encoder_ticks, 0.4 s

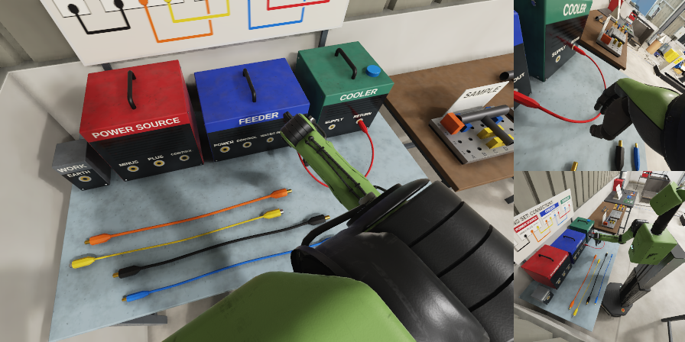R joints 2 32 99 -111 109, 379 -437 138, 7 4 -100, -38 -92 -6, 30, tips 15 24 124, 24 70 125, 6 69 125, -10 40 66. Torso joints 909. Base. Head -33 58. Camera 107 -38 800, 44 -29 -85, -55 -84 0
2065,2417,3180,790,3293,30,15,24,124,24,70,125,6,69,125,-10,40,66,909,0,0,2048,1672,2708

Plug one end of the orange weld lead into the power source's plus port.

2047,2417,3204,768,3296,30,15,24,124,24,70,125,6,69,125,-10,40,65,909,0,0,2048,1672,2708
